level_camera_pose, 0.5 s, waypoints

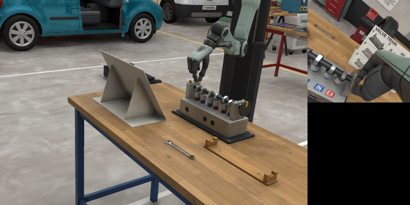R 252 505 1742, 0 100 -1, -86 0 -52, 0, tips 21 41 149, 22 67 150, 8 54 76, -13 52 67. Base. Camera 1549, 2 35 94, 100 -7 0
R563626686500600499414500448000t500500500i500500500m500500500r500500500 B500500500

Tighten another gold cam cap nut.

R563626686500600500400500500000t506524491i504479491
